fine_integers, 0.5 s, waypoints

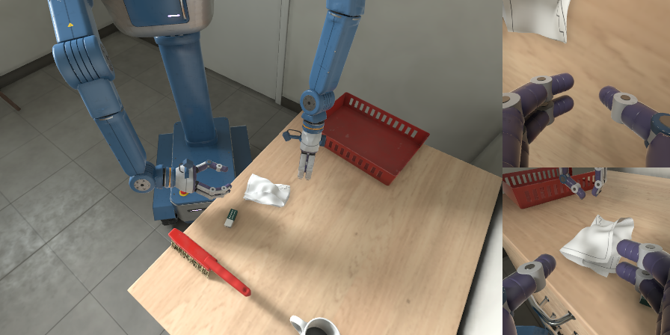R 486 123 83, -3 96 -27, 100 3 1, 56, tips 0 -37 145, 12 36 147, -12 36 147. L 486 378 72, 32 -10 -94, -87 36 -33, 23, tips 0 21 145, 12 -19 146, -12 -19 146. Camera 996 153 799, -60 6 -80, 13 99 -2
48568,12335,8268,-13807,-14323,-10515,5575,0,-3711,14549,1152,3567,14659,-1152,3581,14668,48617,37777,7183,-16245,24066,-3830,2270,0,2058,14533,1151,-1934,14642,-1151,-1910,14630

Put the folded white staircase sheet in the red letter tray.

48584,12299,8266,-13802,-14313,-10521,5626,0,-3716,14539,1152,3568,14626,-1152,3626,14698,47801,32361,7914,-15508,22148,-6995,2267,0,2062,14569,1151,-1962,14638,-1152,-1937,14678
